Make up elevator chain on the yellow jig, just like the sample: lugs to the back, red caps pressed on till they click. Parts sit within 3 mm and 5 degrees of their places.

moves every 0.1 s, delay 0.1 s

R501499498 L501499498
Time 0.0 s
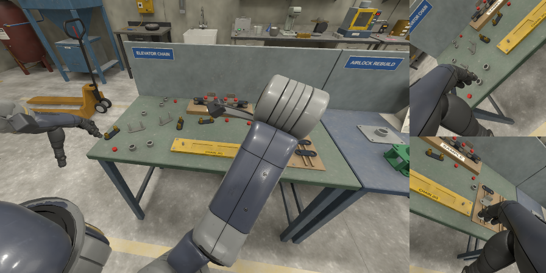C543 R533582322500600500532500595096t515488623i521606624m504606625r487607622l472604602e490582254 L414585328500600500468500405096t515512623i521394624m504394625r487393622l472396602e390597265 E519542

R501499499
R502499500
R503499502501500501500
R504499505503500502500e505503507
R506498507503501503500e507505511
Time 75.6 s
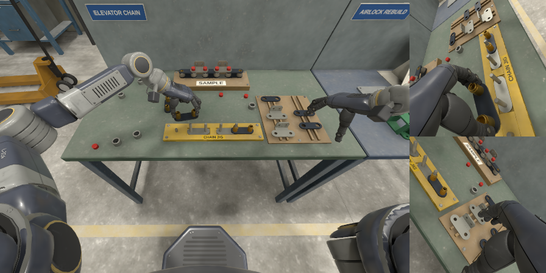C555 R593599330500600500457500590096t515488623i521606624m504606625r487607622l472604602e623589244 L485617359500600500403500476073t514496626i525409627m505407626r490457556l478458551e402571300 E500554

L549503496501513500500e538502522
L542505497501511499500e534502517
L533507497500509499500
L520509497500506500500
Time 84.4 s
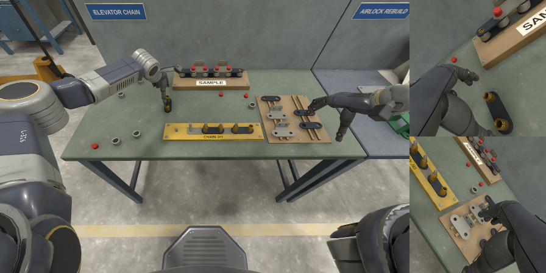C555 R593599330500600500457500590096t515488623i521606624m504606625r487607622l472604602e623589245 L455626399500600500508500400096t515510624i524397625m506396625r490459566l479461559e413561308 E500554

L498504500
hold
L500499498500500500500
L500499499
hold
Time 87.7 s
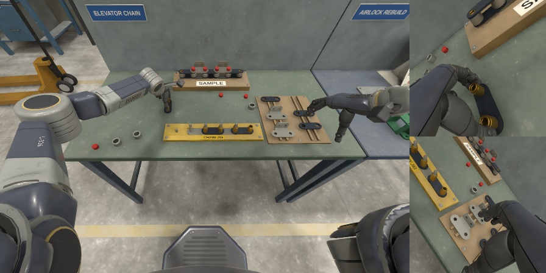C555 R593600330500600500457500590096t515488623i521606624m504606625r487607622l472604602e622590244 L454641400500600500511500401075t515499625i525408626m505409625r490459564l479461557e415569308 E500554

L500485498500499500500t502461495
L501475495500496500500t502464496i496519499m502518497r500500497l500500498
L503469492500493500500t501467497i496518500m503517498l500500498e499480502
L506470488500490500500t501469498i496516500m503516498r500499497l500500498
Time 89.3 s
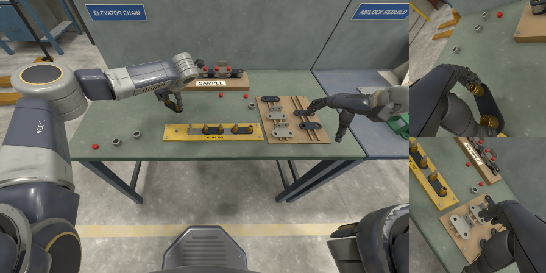C555 R593599330500600500457500590096t515488623i521606624m504606625r487607622l472604602e622589244 L468620375500600500581500442074t516499625i525409626m505409625r490457556l478458551e428555314 E500554

L510499480500481500500
L510500480499482500500t500480500i496511500m503510499
L510501480499482500500
L510501480500481500500t501480500e518501503
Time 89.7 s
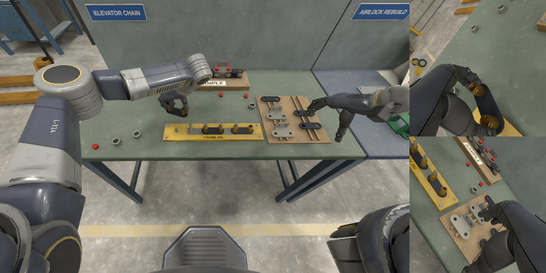C555 R593599330500600500457500590096t515488623i521606624m504606625r487607622l472604602e622589244 L472620368500600500593500464075t515499625i525409626m505410625r490457556l478458551e433557315 E500554

L509501480500482500500e518494503
L508501482500484500500e516492502
L507502485500486500500e514493501
L504503489500490500500e511496501
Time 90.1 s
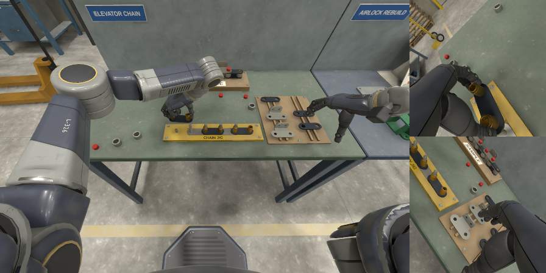C555 R593600330500600500457500590096t515488623i521606624m504606625r487607622l472604602e622590244 L477622360500600500600500490075t516499625i525409625m505410625r490457556l478458551e440556316 E500554

L502503493500494500500e509497501
L500501496
L500499498
hold
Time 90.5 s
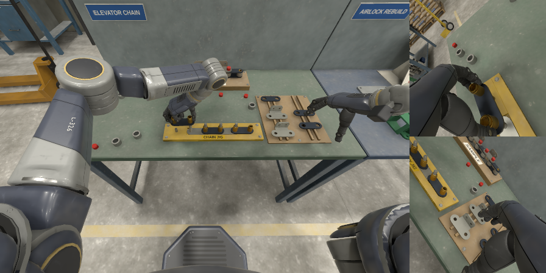C555 R593599330500600500457500590096t515488623i521606624m504606625r487607622l472604602e622589244 L479623357500600501600500501075t516499625i525409625m505410625r490457556l478458551e443554316 E500554

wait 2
L498499498499501499500
L498500498i495511500m503510499
L498500498499501499500
L498500498499502500500
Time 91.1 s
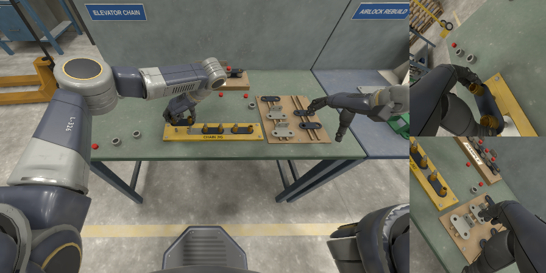C555 R593599330500600500457500590096t515488623i521606624m504606625r487607622l472604602e622589244 L479623357501600499600499500075t516499625i525409625m505410625r490457556l478458551e442554316 E500554

hold
L499500498500501500500
L499502498
L498504499
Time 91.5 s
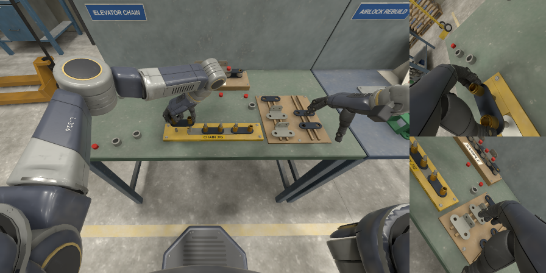C555 R593599330500600500457500590096t515488623i521606624m504606625r487607622l472604602e622589244 L478623356500600498600499498075t516499625i524409625m505410625r490457556l478458551e442554316 E500554

L498505499
L499505499
L499505499
L499504499
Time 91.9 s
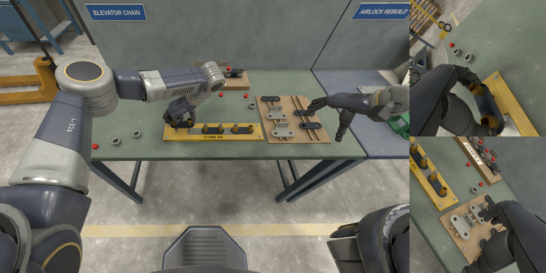C555 R593599330500600500457500590096t515488623i521606624m504606625r487607622l472604602e622589244 L478626356501600498600499498075t516499625i524409625m505410625r490457556l478458551e442555316 E500554

L499504499
L499504499
L499504498
L499505498
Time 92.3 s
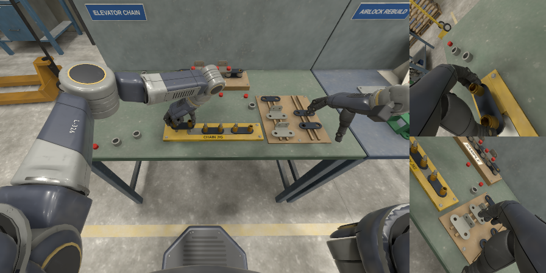C555 R593599330500600500457500590096t515488623i521606624m504606625r487607622l472604602e622589244 L478628356501600498600499498075t516499625i524409625m505410625r490457556l478458551e442557317 E500554

L499505499
L499504499
L499504499
L499504499
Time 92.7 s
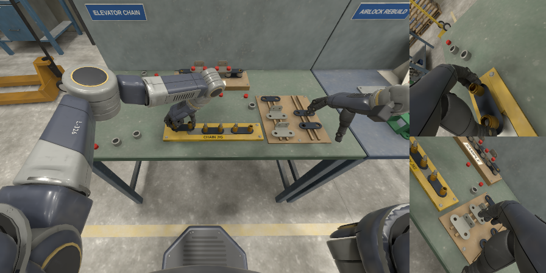C555 R593599330500600500457500590096t515488623i521606624m504606625r487607622l472604602e622589244 L478631356500600498600499498075t516499625i524409625m505410625r490457556l478458551e442559317 E500554

L499504499
L499505499
L499505499
L499505498e502501500
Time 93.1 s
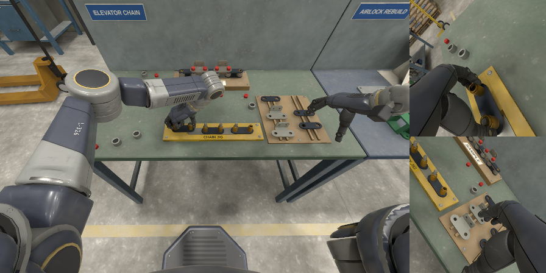C555 R593599330500600500457500590096t515488623i521606624m504606625r487607622l472604602e622589244 L478633356501600498600499498075t516499625i524409625m505410625r490457556l478458551e443560317 E500554

L499504498e503499500
L499504499t499480500i495511500m504510499
L499505499
L499503499
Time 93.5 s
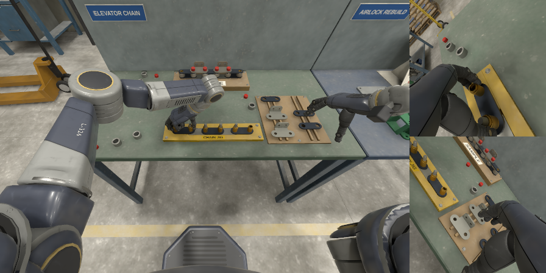C555 R593600330500600500457500590096t515488623i521606624m504606625r487607622l472604602e622590244 L478636356501600498600499498075t516499625i524409625m505410625r490457556l478458551e443561317 E500554

L499500499
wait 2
L499500499t500490501i497506501m502505500
Lt500499500i500500501m500501500
Lt500501500i500498500m500498500
Lt500502500i500497500m500497500
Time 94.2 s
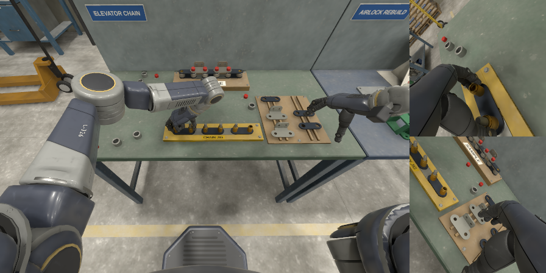C555 R593600330500600500457500590096t515488623i521606624m504606625r487607622l472604602e622590244 L478637356500600498600500498077t515501625i525408626m505409625r490457556l478458551e444562317 E500554

Lt500503500i499497499m501496500
Lt500508499i499491499m501490500r500501502l500501501
Lt500508499i499494500m501489500r500503503l500502505
Lt500505500m500492500r500502506l500501504
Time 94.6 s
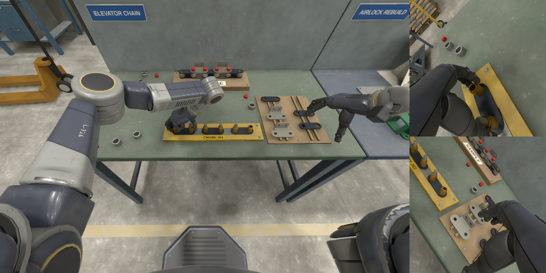C555 R593600330500600500457500590096t515488623i521606624m504606625r487607622l472604602e622590244 L478637356500600498600500498091t515507624i524401625m506401626r490458557l478459551e444562317 E500554

Lt500501500i500497500r500501504l501502504
Ll501501504
Lr500500502l501501504
Lr500500502
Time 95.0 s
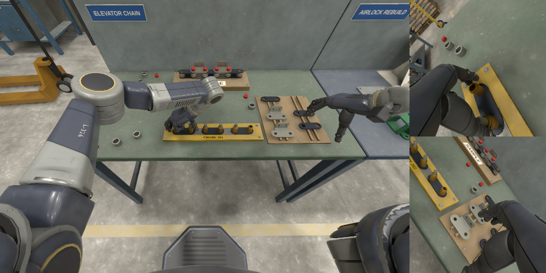C555 R593600330500600500457500590096t515488623i521606624m504606625r487607622l472604602e622590244 L478637356501600498600499498096t515509624i524396625m506396626r490460562l479461557e444562317 E500554

Lr500500502
Lr500500502l500500501
L499497498r500500502
L499492498r500500502
L499485499
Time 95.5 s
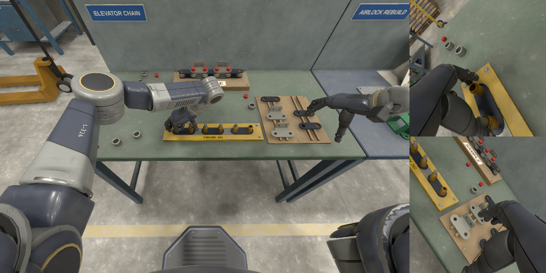C555 R593600330500600500457500590096t515488623i521606624m504606625r487607622l472604602e622590244 L478637356501600498600499498096t515510624i524396625m506396626r490460565l478461559e443562317 E500554

L499479499
L499475499
L499473499e499482499
L499476499e502479499
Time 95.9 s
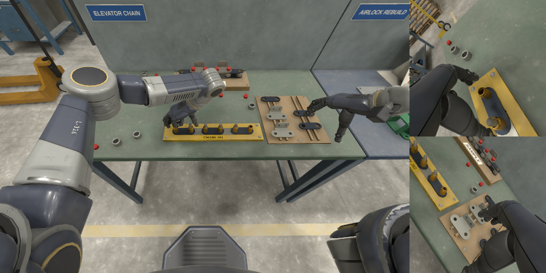C555 R593600330500600500457500590096t515488623i521606624m504606625r487607622l472604602e622590244 L478629356501600498600499498096t515510624i524396625m506396626r490460566l478461560e442558317 E500554

L499483499e503484499
L499490499e502490499
hold
hold
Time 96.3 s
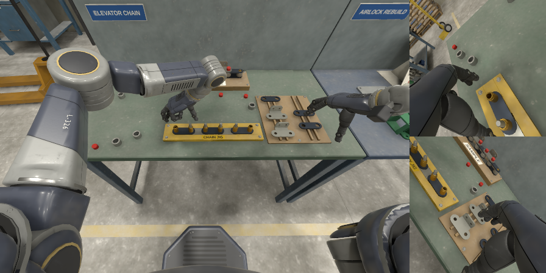C555 R593599330500600500457500590096t515488623i521606624m504606625r487607622l472604602e622589245 L478621356500600499600499498096t515510624i524396625m506396626r490460566l478461560e442550316 E500554

hold
hold
hold
Le498506500
Le498511501
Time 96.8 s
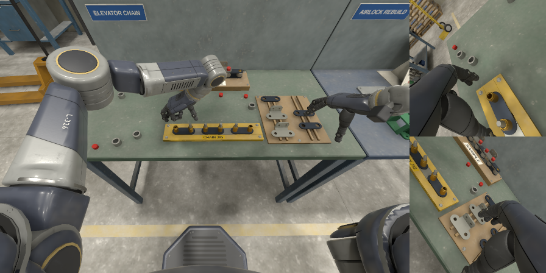C555 R593599330500600500457500590096t515488623i521606624m504606625r487607622l472604602e622589244 L478621356501600498600499498096t515510624i524396625m506396626r490460566l478461560e442550316 E500554

Lt500497501i500501501m501501500e497515501
L495497499500501500500t500489501i500510501m501509500
L490494497500503500500t500487500i500512500m500511499
L481491495501506500500i500511500m500511500
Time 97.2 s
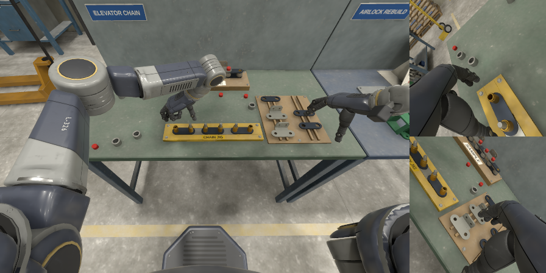C555 R593599330500600500457500590096t515488623i521606624m504606625r487607622l472604602e622589244 L477620356500600498600499496086t515503625i524403626m507401626r490460566l478461560e440554316 E500554

L470493493500509499500t500492499i500510499m500512500
L459495492500511499500t500488500i500511500m500512500
L451496490500514500500t500492500i500510500m500512500e450488482
L448498489500515500500t500495500i500505500m500505500e448486476
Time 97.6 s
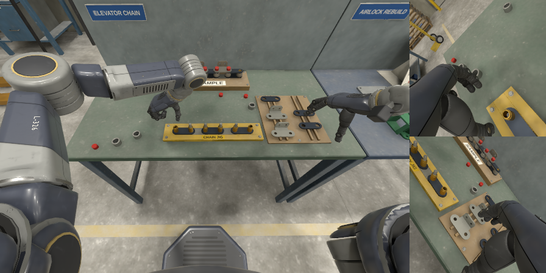C555 R593599330500600500457500590096t515488623i521606624m504606625r487607622l472604602e622589244 L463617353501600499598499482058t515490624i524417625m506416625r490460566l478461560e426551313 E500554

L447499489500515500500t500501500i500501500m500501500e449488471
L448499489500515500500t500489499i499505499m500505499r500500499l500499499e451488466
L448500489501516500500t499500500i500501500m500501500r500500501l501500500e456488462
L448502489501516500500t500489499i500506500m500506499r500500499l501500499e455495456
